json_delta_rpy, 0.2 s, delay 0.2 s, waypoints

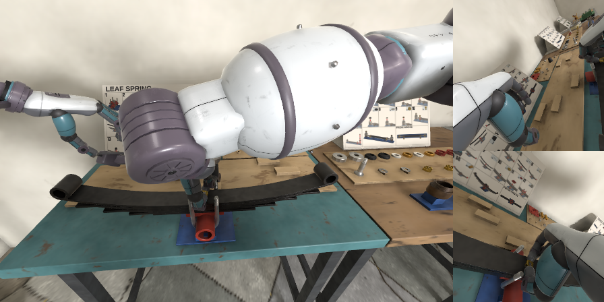R 573 19 93, 2 -9 -100, 95 -30 5, 3, tips 23 39 133, 28 71 135, 9 55 80. L 718 298 170, 17 -20 -97, -63 73 -26, 57, tips 21 -19 153, 30 -97 155, 6 -96 155. Base. Head -4 31. Camera 268 -6 399, 85 -6 -52, -7 -100 0

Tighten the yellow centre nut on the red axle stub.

{"right": {"position": {"x": 1.2, "y": 0.4, "z": -0.4}, "rotation": {"roll": 0.0, "pitch": 0.1, "yaw": 0.0}, "grip": 0.06, "thumb": {"thumb_x": -0.1, "thumb_y": -3.2, "thumb_z": 0.4}, "index": {"index_x": -0.4, "index_y": 3.3, "index_z": 0.0}, "middle": {"middle_x": 0.0, "middle_y": -0.1, "middle_z": -0.6}}, "left": {"position": {"x": -0.2, "y": 0.0, "z": 0.4}, "thumb": {"thumb_x": 0.0, "thumb_y": -0.3, "thumb_z": 0.0}, "index": {"index_x": 0.0, "index_y": -0.8, "index_z": -0.3}, "middle": {"middle_x": 0.0, "middle_y": 0.1, "middle_z": 0.0}}, "base": {"forward": -0.1, "left": 0.0, "turn_left": 0.0}}
